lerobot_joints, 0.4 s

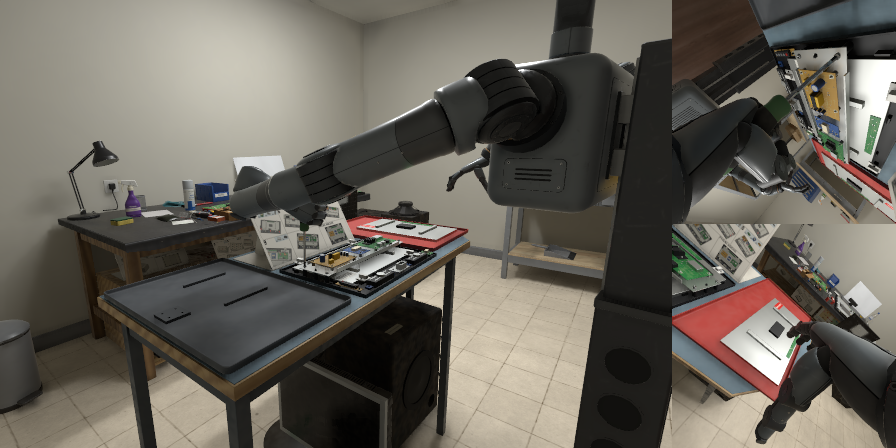R joints 79 120 -102 114 109 -29 -13, 469 -515 183, 0 0 -100, 98 21 0, 96, tips 17 -26 116, 31 121 114, 6 122 115, -20 122 111. L joints 53 42 -52 44 -50 102 -33, 592 128 171, 16 -96 -25, 92 5 40, 0, tips 23 -36 94, 25 -44 68, 6 -41 67, -13 -38 60. Torso joints 726. Base. Camera -164 804 370, 70 -68 -22, -70 -72 -1
{"right_j1.pos": 79.0, "right_j2.pos": 119.8, "right_j3.pos": -102.0, "right_j4.pos": 114.3, "right_j5.pos": 109.4, "right_j6.pos": -28.9, "right_j7.pos": -12.6, "right_grip.pos": 100, "right_thumb_x.pos": 16.5, "right_thumb_y.pos": -26.4, "right_thumb_z.pos": 115.9, "right_index_x.pos": 30.7, "right_index_y.pos": 120.8, "right_index_z.pos": 113.8, "right_middle_x.pos": 5.6, "right_middle_y.pos": 122.3, "right_middle_z.pos": 115.0, "right_ring_x.pos": -19.5, "right_ring_y.pos": 121.9, "right_ring_z.pos": 111.3, "left_j1.pos": 53.1, "left_j2.pos": 42.3, "left_j3.pos": -52.4, "left_j4.pos": 44.1, "left_j5.pos": -49.8, "left_j6.pos": 101.9, "left_j7.pos": -32.7, "left_grip.pos": 0, "left_thumb_x.pos": 22.8, "left_thumb_y.pos": -35.8, "left_thumb_z.pos": 93.6, "left_index_x.pos": 24.8, "left_index_y.pos": -44.3, "left_index_z.pos": 68.0, "left_middle_x.pos": 5.6, "left_middle_y.pos": -41.4, "left_middle_z.pos": 66.8, "left_ring_x.pos": -13.1, "left_ring_y.pos": -38.5, "left_ring_z.pos": 59.6, "t1.pos": 726.3, "forward.pos": 0.0, "left.pos": 0.0, "turn_left.pos": 0.0}

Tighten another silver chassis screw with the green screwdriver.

{"right_j1.pos": 79.0, "right_j2.pos": 120.1, "right_j3.pos": -102.0, "right_j4.pos": 114.4, "right_j5.pos": 109.5, "right_j6.pos": -29.0, "right_j7.pos": -12.8, "right_grip.pos": 100, "right_thumb_x.pos": 16.3, "right_thumb_y.pos": -29.8, "right_thumb_z.pos": 114.1, "right_index_x.pos": 30.3, "right_index_y.pos": 120.5, "right_index_z.pos": 114.4, "right_middle_x.pos": 5.6, "right_middle_y.pos": 122.3, "right_middle_z.pos": 115.1, "right_ring_x.pos": -20.0, "right_ring_y.pos": 121.7, "right_ring_z.pos": 111.3, "left_j1.pos": 53.6, "left_j2.pos": 41.6, "left_j3.pos": -51.9, "left_j4.pos": 41.8, "left_j5.pos": -48.2, "left_j6.pos": 102.6, "left_j7.pos": -30.9, "left_grip.pos": 0, "left_thumb_x.pos": 22.7, "left_thumb_y.pos": -36.1, "left_thumb_z.pos": 93.7, "left_index_x.pos": 24.8, "left_index_y.pos": -45.1, "left_index_z.pos": 63.9, "left_middle_x.pos": 5.6, "left_middle_y.pos": -39.3, "left_middle_z.pos": 59.0, "left_ring_x.pos": -13.1, "left_ring_y.pos": -34.5, "left_ring_z.pos": 57.6, "t1.pos": 726.2, "forward.pos": 0.0, "left.pos": 0.1, "turn_left.pos": 0.0}
